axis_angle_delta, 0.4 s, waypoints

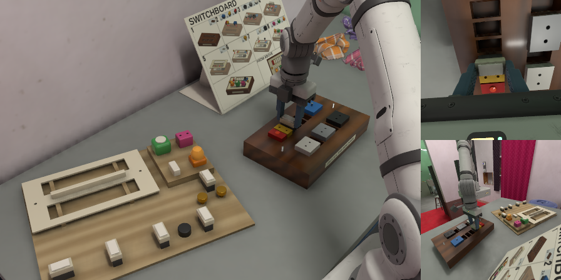R 560 -331 84, -1 0 -100, -99 -12 1, 44. Base. Camera -36 465 788, 59 -51 -62, -66 -75 -1

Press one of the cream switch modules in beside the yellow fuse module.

position: 0.0 0.0 -0.7; rotation: 0.20 -0.60 -0.77 0.9; gripper: 3.2
base: -0.1 0.0 0.0
